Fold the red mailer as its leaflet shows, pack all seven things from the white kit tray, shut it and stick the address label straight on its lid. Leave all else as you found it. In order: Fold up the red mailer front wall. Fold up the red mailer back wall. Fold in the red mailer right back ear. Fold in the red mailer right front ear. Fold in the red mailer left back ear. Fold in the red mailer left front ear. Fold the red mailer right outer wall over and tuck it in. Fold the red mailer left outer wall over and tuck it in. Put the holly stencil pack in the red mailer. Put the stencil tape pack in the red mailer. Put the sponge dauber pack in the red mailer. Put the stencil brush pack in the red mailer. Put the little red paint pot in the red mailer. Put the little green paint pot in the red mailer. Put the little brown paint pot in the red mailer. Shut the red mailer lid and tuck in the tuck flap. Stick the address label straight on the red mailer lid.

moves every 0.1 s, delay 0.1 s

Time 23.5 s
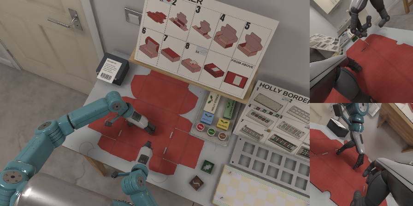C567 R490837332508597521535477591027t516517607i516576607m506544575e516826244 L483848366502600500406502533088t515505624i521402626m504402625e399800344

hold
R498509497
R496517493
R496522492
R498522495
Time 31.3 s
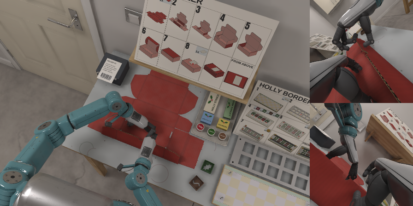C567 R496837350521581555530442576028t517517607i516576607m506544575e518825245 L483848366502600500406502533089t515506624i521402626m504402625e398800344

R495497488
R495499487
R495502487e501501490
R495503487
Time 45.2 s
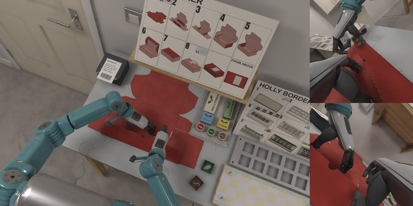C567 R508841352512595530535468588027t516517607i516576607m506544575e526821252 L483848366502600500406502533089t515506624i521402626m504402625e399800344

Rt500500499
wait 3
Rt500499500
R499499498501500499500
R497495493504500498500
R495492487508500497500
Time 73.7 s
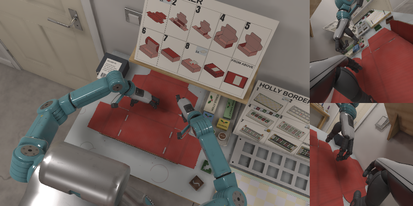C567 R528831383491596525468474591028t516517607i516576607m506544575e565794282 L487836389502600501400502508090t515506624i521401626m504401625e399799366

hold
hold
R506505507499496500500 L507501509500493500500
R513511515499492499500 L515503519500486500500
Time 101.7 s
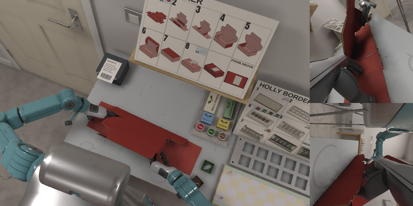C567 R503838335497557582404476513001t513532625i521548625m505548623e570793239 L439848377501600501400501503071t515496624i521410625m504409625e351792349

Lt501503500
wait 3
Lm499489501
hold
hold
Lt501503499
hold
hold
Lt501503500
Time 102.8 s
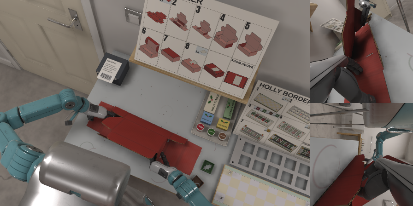C567 R503838335497557582404476513001t513532625i521548625m505548623e570793239 L439848377501600502400501503072t515497624i521410625m504409625e351792349

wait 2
R502494507498500500500 Lm498490501
R504484512496502499500
R505478516496504498500
R506478518495505498500
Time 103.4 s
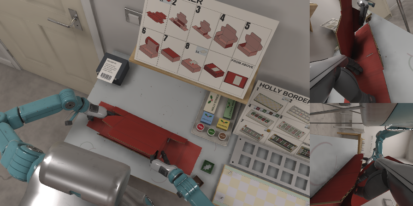C567 R504834336498559581404477515001t514532625i521547625m505548624e570793240 L439848377501600502400501503072t515497624i521410625m504409625e351792349

R508478521495504498500
R509479523495503499500
R510482524495503500500
R511484525495502500500
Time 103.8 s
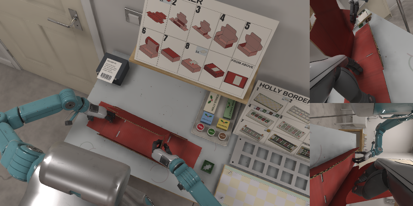C567 R507825343505565576404481522000t519532625i521546624m505548623e571794246 L439848377501600502400501503072t515497624i521410625m504409625e351792349

R512486526495501501500
R512488528496500502500
R512491528496500502500t499512496i500499499
R512494527496500502500
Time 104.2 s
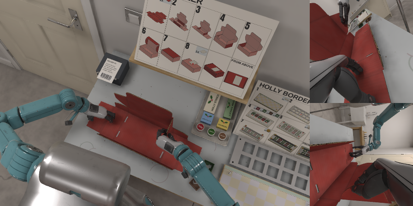C567 R512819353506570571405482526000t520533625i521546624m505548624e573792256 L439848377501600502400501503072t515497624i521410625m504409625e351792349

R510497522497500502500
R507498517498500502500t497511497m500498498 Lm499490501
R504500510
hold
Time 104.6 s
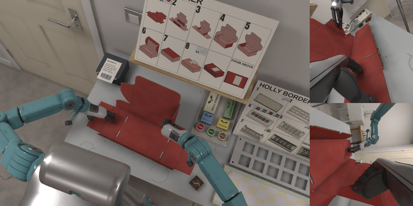C567 R516817362504574568406480527000t520534624i521546624m505548624e574790264 L439848377501600501400501503072t515497624i521410625m504409625e351792349

hold
hold
R500500502t498508497i500501500 Lt501502501
Rt499504499m500498499
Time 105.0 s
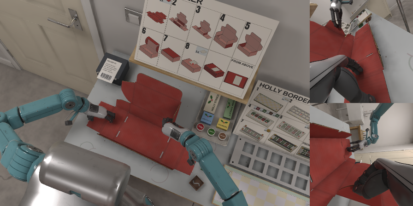C567 R516817363504574567406480527000t518534624i521546624m505549623e573790264 L439848377501600501400501503072t515497624i521410625m504409625e351792349

Rt501500500i500501500m500499500
Rt501499500m500501500
Rt500499500i500503501m500502500
Rt500499500m500503500 Lt501503499
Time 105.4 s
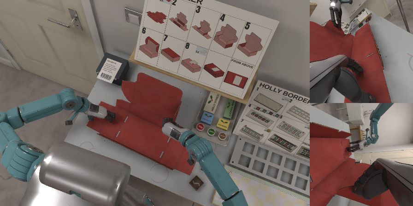C567 R516817363504574568406480527001t518531625i521545624m505549623e573789264 L439848377500600501400500503072t515497625i521410625m504409625e351792349

Rt500499500i500506502m500504500
Rt499493500i501516502m500512501 Lm499491502
Rt498486499i501523502m500516501
Rt498480498i500524500m500517501 Lm499492502
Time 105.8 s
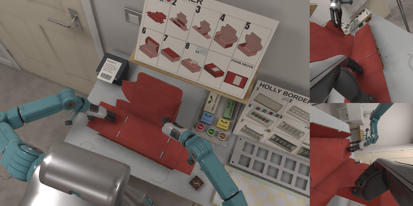C567 R516817363504574568406480527014t517526625i521553626m504557624e573789264 L439848377501600501400501503072t515497624i521410625m504409625e351792349

Rt498476497i500523499m500519501
Rt498478498i500517500m500516501 Lm499492501
Rt499492500i500510500 Lt501502500
Rt500503501
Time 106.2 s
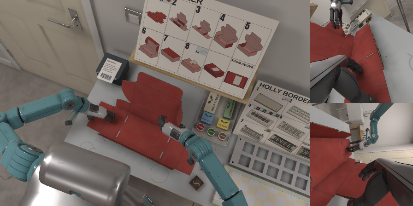C567 R516817363504574568406480527065t514499623i521580626m504579625e573790264 L439848377501600502400501503072t515497624i521410625m504409625e351792349

Rt501509502
Rt501509501
Rt501507501 Lt501501500
Rt501505500
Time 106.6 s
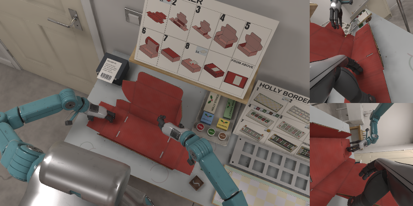C567 R516817363504574568406480527060t515507624i521582625m504582625e573790264 L439848377501600502400501503072t515497624i521410625m504409625e351792349

Rt500504500
R500501500 Lm499493501
R502501499
R503500496t500501500
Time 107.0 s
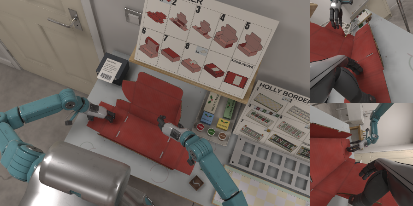C567 R516817363504574568406480527057t515510624i521582625m504582625e574789264 L439848377501600501400501503072t515497624i521410625m504409625e351792349

R504499493t500499500
R504498488t500498500
R503497483
R501497477t500500499
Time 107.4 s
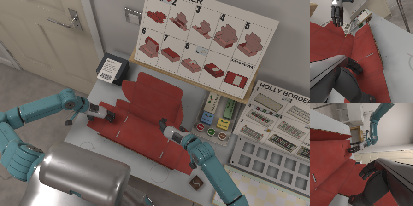C567 R518816358504574568406480527057t515510624i521582625m504582625e575788260 L439848377501600501400501503072t515497624i521410625m504409625e351792349

R499497472t500502500 Lm499494502
R498498476
R499499489
Lt501500500
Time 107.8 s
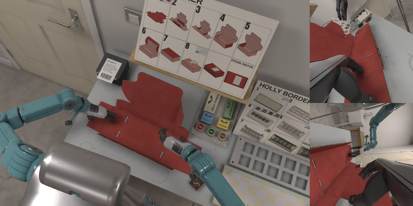C567 R518815348504573568406480527056t515511624i521582625m504582625e577783251 L439848377501600502400501503073t515497624i521410625m504409625e351792349

hold
hold
R510502499494498504500t500503500i500497500m500497500 L498510499
R521503497490497509500t500505500i500495500m500495500 L498508499m499494501
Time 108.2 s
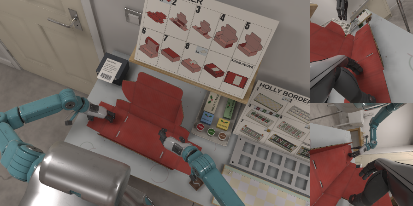C567 R518815348503574567406480526055t515511624i521582625m504582625e577783250 L439848377501600502400501503073t515497624i521410625m504409625e351792349

R526503499489498512500i500495500m500495500 Lm499495501
R524504501489498512500t500504500i500495500m500495500
R522505504488497512500t500504500i500495500m500495500
R520507507488497512500t500504500i500495500m500495500 Lt501500500
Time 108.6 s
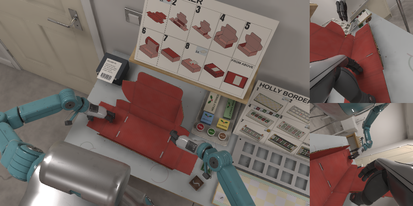C567 R528817346488583554409469527044t515517624i521576626m504576625e579779249 L439848377501600501400501503072t515497624i521410625m504408625e351791349

R517508510488498512500t500504500i500495500m500495500 Lm499496501
R515509512489498511500t500504500i500495500m500495500
R513509516489498511500t500504500i500494500m500495500
R512510520488499511500t500504500i500494500m500495500 Lm500497501
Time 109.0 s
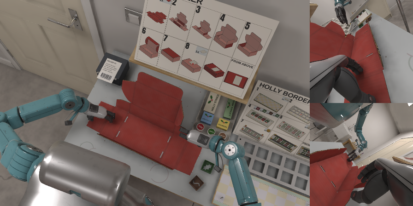C567 R534820350471588539414459530033t516521624i521570626m504569625e577783256 L439848377501600501400501503072t515497624i521410625m504408625e351792349

R512512526487499511500t500504500i500494500m500495500
R512513531487500510500t500505500i500494500m500495500
R512516533487500510500t499505500i500494500m500495500 Lm500498501
R511519531488501510500t499505500i500494500m500495500
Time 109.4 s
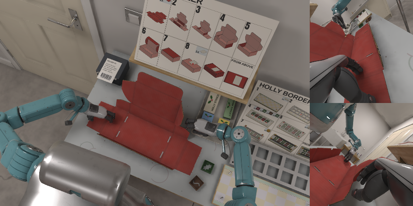C567 R538825360456587522421451537022t516526625i521562626m505563625e573788272 L439848377501600501400501503072t515497624i521410625m504408625e351792349

R507523524489501509500t500505500i500495500m500495500
R502527515489501507500t500505500m500496500
R496535505491500505500t500505500
R492540498493500503500t500505500 Lm500499502
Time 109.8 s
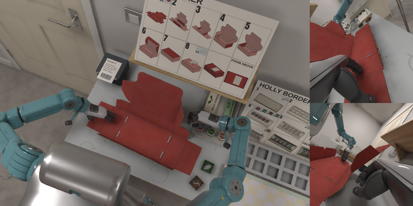C567 R540834368445583509428447545010t515532625i521557626m505557626e562790292 L439848377501600501400501503073t515497624i521410625m504408625e351792349

R491531494t500502499i500498499m500499499 Lt501500501
R491516491t501508498i500495498m500497499
R495505488501500498500t500502500i500501500m499500500 Lm500499501
R499498486503500498500i500502501e518504471 L498508499t500499500
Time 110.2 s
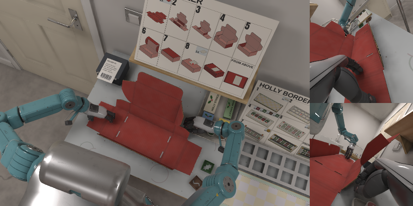C567 R536845365443582505429448547001t516538623i521554624m505555625e557794295 L439848377501600501400501503072t515497625i521410625m504409626e351792349

R499495485505501498500
R497495484505500498500
R495494485505500498500
R493494486505500498500 Lm500500501
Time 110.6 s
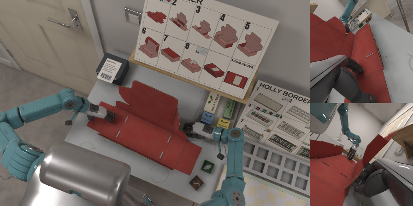C567 R535843358447584510427448544004t515537624i521557626m504557625e564796282 L439848377501600501400501503072t515497625i521410625m504409625e351792349

R490494486505500498500
R486495486505500498500
R483495489505500498500
R481494493505500498500
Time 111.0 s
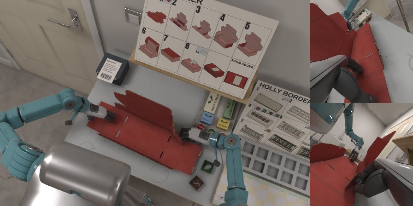C567 R530841353450585517425448541004t515537624i521556626m504557625e568796271 L439848377501600501400501503072t515497625i521410625m504409625e351792349

R479494497505499498500i501501500 Lm500501501
R478495500505499498500
R479497503 Lt501499499
R482497505m501502501
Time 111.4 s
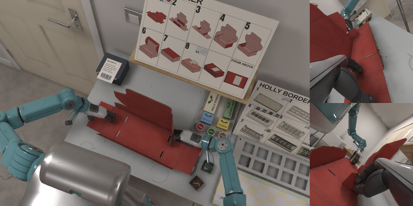C567 R522838352452585523423447537003t515537624i522556625m504555624e569797266 L439848377501600501400501503072t515497625i521410625m504409625e351792349

R484498507i499500500e498499507
R485498509 Lt500499500m500501501
R486499510m500504502
R486501511m500505502 Lt499500501i500499500
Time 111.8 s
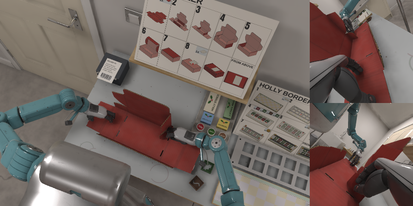C567 R516837354452585523424447536003t515537624i521557625m505554624e568797268 L439848377501600501400501503071t516496624i521410625m504410625e351791349

R489501512 Lt499501501
R493501511
R496501507
Rm499501500
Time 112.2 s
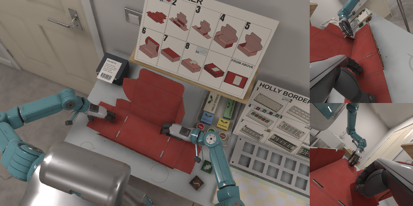C567 R512837358452585523423447536005t515537624i521557625m505557626e566798273 L439848377501600501400500503071t516496625i521410625m504410625e351792349

hold
hold
Lt499502499m501500501
hold
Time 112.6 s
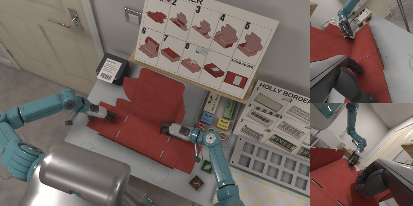C567 R512838359452585523423447536005t515537624i521557625m504558626e565798273 L439848377500600501400500503071t516496625i521410625m504410625e351792349

R499501503m500500499
R496502506m500499500
R495503509m500499500
R495504511 Lt498502500
R496503509 Lm501499501
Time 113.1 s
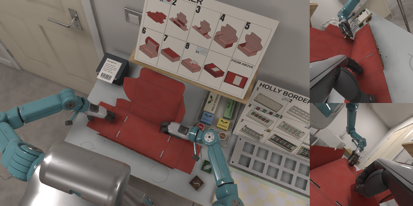C567 R511838361452585523423447536004t515537624i521557625m504557625e564799275 L439848377501600501400501503071t515497624i521410625m504410625e351792349

Rm501500500
hold
hold
Rm500501500
